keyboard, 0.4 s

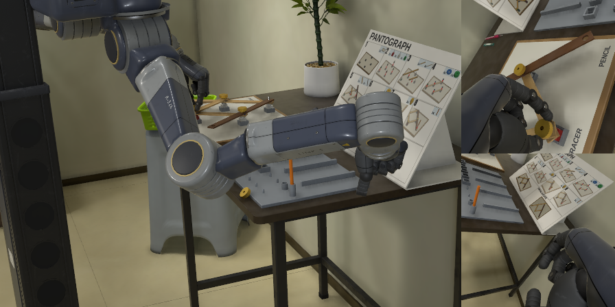R 203 495 1233, -8 95 30, 33 -26 91, 16, tips 18 25 107, 17 68 108, 6 43 74, -10 40 66, -22 39 60. L -132 560 2052, 1 100 0, -94 1 35, 2, tips 1 -35 124, 28 -58 126, 6 -44 69, -10 -42 62, -21 -40 56. Base. Camera 629, -2 33 94, 100 6 0

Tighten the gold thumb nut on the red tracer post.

L> z12 thumb 10 10 1 index -10 -10 1
